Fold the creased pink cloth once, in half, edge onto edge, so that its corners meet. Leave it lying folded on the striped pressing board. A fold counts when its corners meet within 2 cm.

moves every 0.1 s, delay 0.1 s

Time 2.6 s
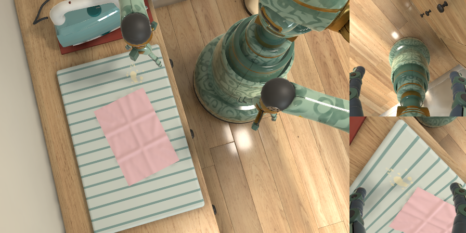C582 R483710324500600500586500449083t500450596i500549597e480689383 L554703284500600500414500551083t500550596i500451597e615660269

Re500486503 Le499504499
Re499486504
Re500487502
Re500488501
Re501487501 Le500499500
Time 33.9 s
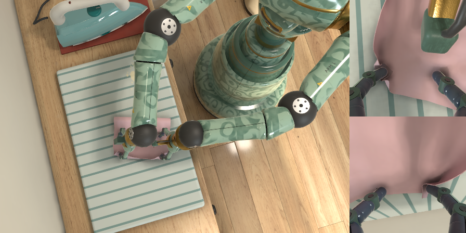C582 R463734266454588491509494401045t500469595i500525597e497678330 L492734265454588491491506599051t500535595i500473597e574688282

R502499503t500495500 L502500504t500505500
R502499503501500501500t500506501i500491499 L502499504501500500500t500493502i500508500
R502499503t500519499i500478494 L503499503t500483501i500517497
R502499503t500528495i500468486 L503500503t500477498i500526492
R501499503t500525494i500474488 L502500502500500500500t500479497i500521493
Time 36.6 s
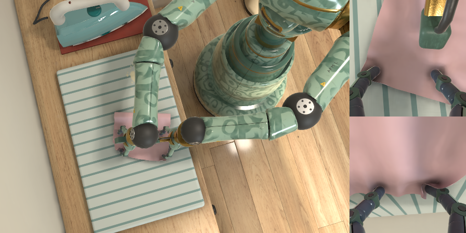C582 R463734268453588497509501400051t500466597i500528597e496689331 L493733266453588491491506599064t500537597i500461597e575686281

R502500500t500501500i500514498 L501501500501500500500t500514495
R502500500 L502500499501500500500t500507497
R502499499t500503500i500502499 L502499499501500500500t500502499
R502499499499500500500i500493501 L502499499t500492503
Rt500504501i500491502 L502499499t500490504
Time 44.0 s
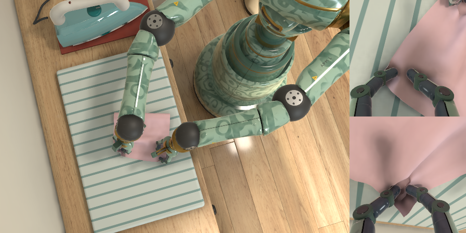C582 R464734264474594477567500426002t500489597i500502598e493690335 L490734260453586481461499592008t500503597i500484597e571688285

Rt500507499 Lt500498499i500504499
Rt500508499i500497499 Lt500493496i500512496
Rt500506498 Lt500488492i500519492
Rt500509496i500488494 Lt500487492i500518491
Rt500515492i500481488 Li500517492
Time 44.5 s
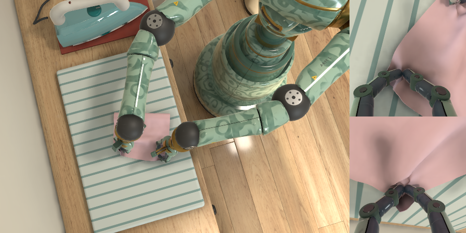C582 R464733264474594477567500426000t500492598i500501598e493690335 L490734260453586482461498592000t500500595i500490595e571688285

Rt500518490i500477483
hold
Ri500479485
hold
Rt500515492i500479485
hold
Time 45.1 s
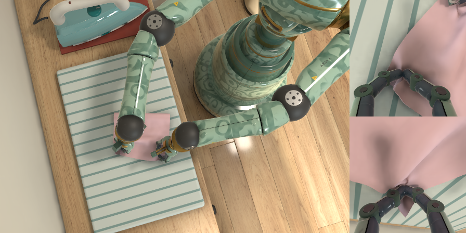C582 R464734264475594477567500426000t500494597i500499597e493690335 L490734260453586482461498592000t500500595i500490595e571688285

hold
R501498502 L503498500
R501493502 L503492501
R502486503 L502486502
R503483504t500511495i500483490 L503483503t500492496i500511496
R502488503t500513494i500481488 L503488503t500495497i500506498
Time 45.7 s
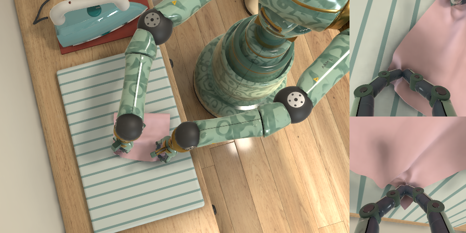C582 R464729264475594477567500426000t500494597i500500598e492688336 L490730260454587481461499592000t500500596i500490595e572685284

Rt500514493i500479486
Rt500515492i500477484 Lt500495497
Rt500506497i500494495
hold
Rt500507497i500491494
Rt500506497i500492495
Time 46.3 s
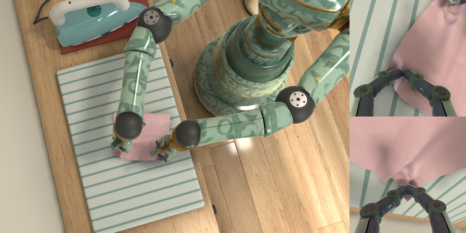C582 R464728265475594477567500426000t500495596i500502597e492688336 L490729260454587481461499592000t500500596i500490595e572684284

Rt500504498i500494496
hold
hold
Ri500494497
hold
Rt500503498
hold
hold
hold
hold
hold
hold
hold
hold
Ri500495497
hold
hold
Rt500503498
hold
hold
hold
hold
hold
hold
Rt500502499
hold
hold
Rt500503499
hold
hold
hold
hold
hold
hold
hold
hold
hold
hold
hold
hold
hold
hold
hold
hold
Ri500496498
hold
hold
hold
hold
hold
hold
hold
hold
hold
hold
Rt500502499
hold
hold
hold
hold
hold
hold
hold
hold
hold
Rt500503499i500495498
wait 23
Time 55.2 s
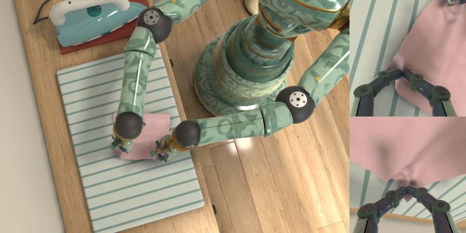C582 R464728265475594477567500426000t500494596i500502596e492688336 L490729260454587481461499592000t500500596i500490595e572685284

hold
hold
hold
hold
hold
hold
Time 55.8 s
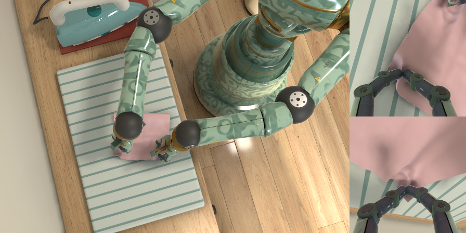C582 R464728265475594477567500426000t500494596i500502596e492688336 L490729260454587481461499592000t500500596i500490595e572685284

hold
hold
hold
hold
hold
hold
hold
hold
hold
hold
hold
Ri500496498
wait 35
Ri500495498
hold
hold
hold
hold
hold
hold
hold
hold
hold
hold
hold
hold
hold
hold
hold
hold
hold
hold
hold
R503500500500497500500t500501499i500497498
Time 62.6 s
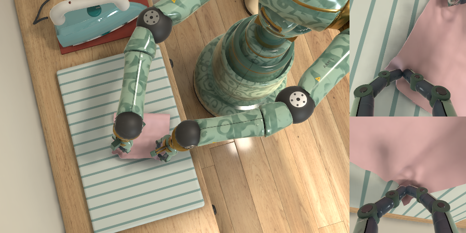C582 R464728265475594477567500426000t500494596i500502596e492688336 L490729260454587481461499592000t500500596i500490595e572685284

R503500498500494500500t500495500i500505500
R503500497500494500500t500487501i500515501
R503501498500494500500t500484501i500520501
R504501498500493500500t500489500
R503501498500493500500i500508500
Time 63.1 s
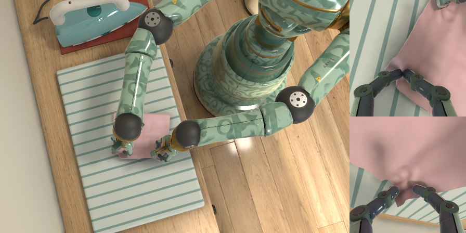C582 R465729263478594475575500434025t500481596i500516597e493689335 L490729260454587481461499592000t500500596i500490595e572685284

R502504499t500499500
R502508500e504501497
R502509501t500501500
R501507502t500501500i500499500
R502505502
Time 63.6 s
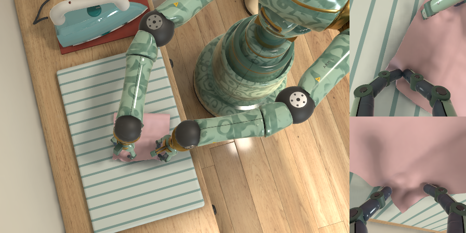C582 R465733262479594474578500437032t500479596i500521597e493690334 L490729260454587481461499592000t500500596i500490595e572685284

R502504502t500501500
R504504502t500504499i500493498
R505503502t500509498i500486496
R507503502t500514496i500480493
R509503501500499500500i500485495
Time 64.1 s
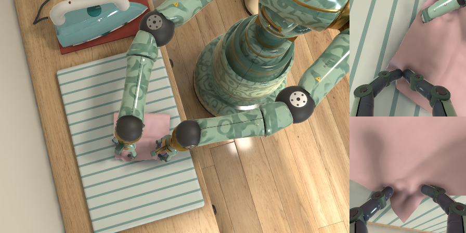C582 R466734262478594473578500437020t500482595i500512594e493690335 L490729260454587481461499592000t500500596i500490595e572685284

Rt500495502i500511503 L502499501
Rt500488504
Rt500486504
Rt500486504i500510503
R501502502t500487503i500508502
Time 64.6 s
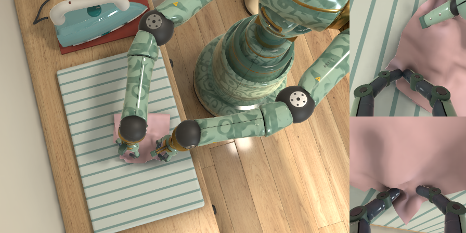C582 R468734262479594473578500438019t500485595i500515595e493690335 L490729260454587481461499592000t500500596i500490595e572685284

Rt500487503i500508502
Rt500487502
Ri500507502
Rt500488501i500506501
hold
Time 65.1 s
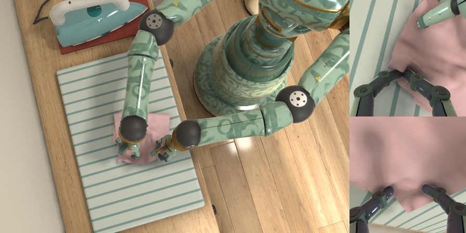C582 R468734262479594473578500438030t500479596i500520597e493690335 L490729260454587481461499592000t500500595i500490595e571685284

Rt500491501
Rt500495501i500502501
Rt500506499i500490498
R501500502t500513497i500481494
R501496502t500512497i500484495
R501493499t500508498i500493498
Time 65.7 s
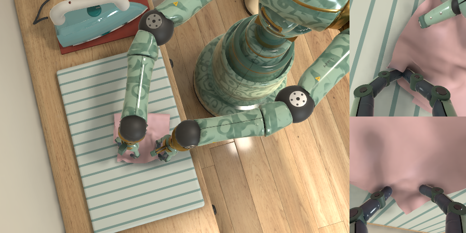C582 R468734262479594473578500438013t500485595i500509594e493690335 L490729260454587482461499592000t500500595i500490595e571685284

R501493498t500495502i500511504
R502496499t500490502i500516504
hold
R502501501
R502503501
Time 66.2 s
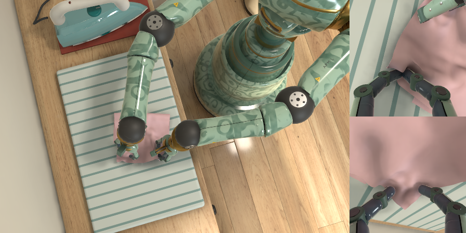C582 R467732261479594473578500438028t500480596i500519596e494689334 L490729260454587481461499592000t500500595i500490595e572685284

R501505501
R501506501
R503504501
R505503502t500500501
Rt500500501
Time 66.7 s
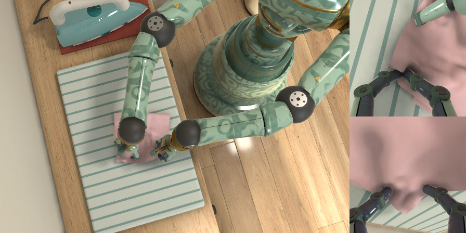C582 R468734261479594473578500438031t500478596i500520596e494690334 L490729261454587481461499592000t500500595i500490595e572685284

Rt500506499i500493499
Rt500512498i500484496
Rt500514496i500481494
R503503501t500510498i500491498
Rt500499501i500507503
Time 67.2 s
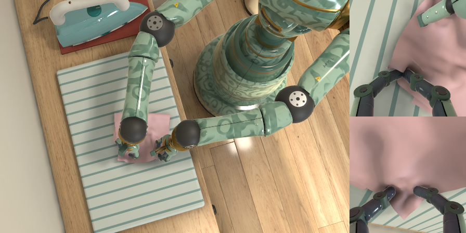C582 R468734261478594473578500438007t500487594i500505592e494690334 L490729261454587481461499592000t500500595i500490595e572685284

Rt500496503i500509505
Ri500507503
hold
Rt500498502
Rt500500501i500500501 L502499501
Rt500505499i500493498
Rt500509497i500486494
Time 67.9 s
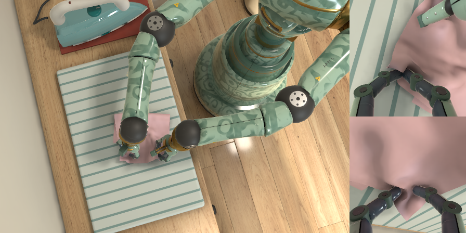C582 R468734261479594473578500438011t500488595i500510595e494690334 L490729261454587481461499592000t500500595i500490595e572685284

Rt500512496i500484492
R503502500500500500500i500488494
Rt500509497
hold
Ri500488494
Rt500509496
hold
R502502501t500510496
R502501501 L502498502
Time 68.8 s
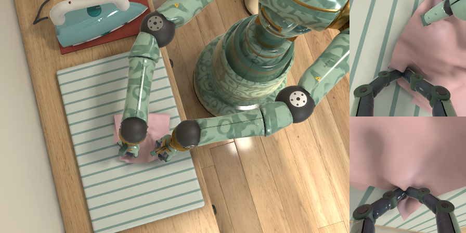C582 R468734261478594473578500437000t500493594i500503594e494690334 L490729261454587481461499592000t500500595i500490595e572685284

R501496503 L501495504
R500489505 L501490507
R498479508t500509497i500489495 L501485512
R497473512t500505499i500495498 L502481516
R498472517t500504499i500496499 L502479519
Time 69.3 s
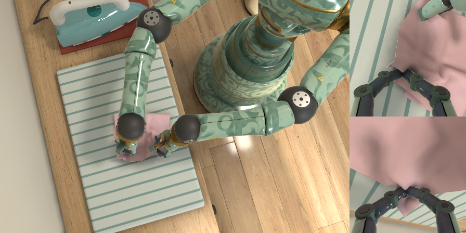C582 R467727264479594473578500438000t500493595i500504595e491687338 L490723265454587481461499592000t500500595i500490595e573681283

R500471521i500495498 L502478521e501483501
R501474525i500494498 L503480523
R502477528t500505498 L503483525
R503482531 L503486526
R503486532e489494528 L502489526
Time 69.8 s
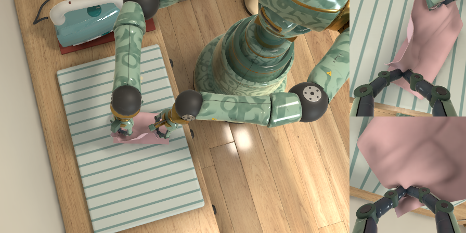C582 R467714278479594473578500438000t500493596i500503595e483682352 L491713278454587481461499592000t500500595i500490595e574672283

R502490528e492495524 L502493523
R502494521i500494497 L502495518
R502497511 L502497510
hold
hold
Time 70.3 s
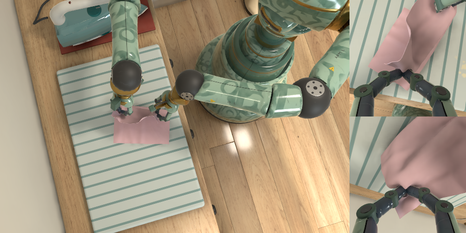C582 R467711287479594473578500437000t500493596i500503595e481681361 L491711286454587481461499592000t500500595i500490595e574669284

hold
hold
hold
hold
hold
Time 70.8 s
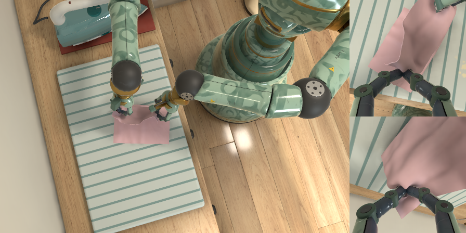C582 R467711287479594473578500438000t500493596i500503595e481681361 L491711285454587481461499592000t500500595i500490595e574669284

hold
Re501491499
Re501486499
Re501487500 Le499502501
Re502490499
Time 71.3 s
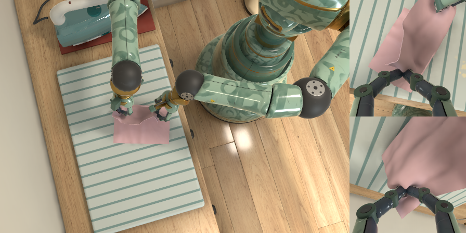C582 R467711287479594473578500438000t500493596i500503595e481676362 L491711285454587482461499592000t500500595i500490595e574669284

hold
hold
hold
R502499502 L502499502
R502500509 L502500508
R502502517 L502502516
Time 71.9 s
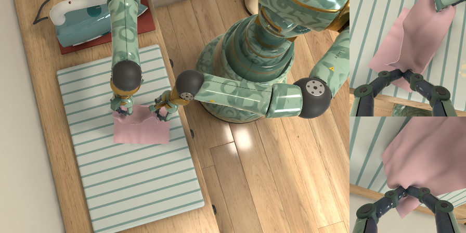C582 R468711288479594473578500438000t500493596i500503595e481675364 L491711286454587482461498592000t500500595i500490595e574669285

R501504524 L502504524
R501507528 L502506528
R502511528 L502510528
R502515525 L502514525
R502520515 L502519516
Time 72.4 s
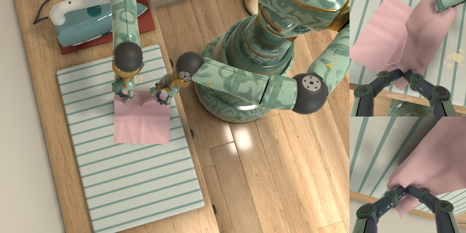C582 R468716301479594473578500437000t500493596i500503595e480679377 L492715300454587481461499592000t500500595i500490595e571669287

R502523503e500504500 L502523505e495511502
R501520488 L501521491e498510499
R501514477 L501515479
R501507471 L501508472
R501501470 L501503471
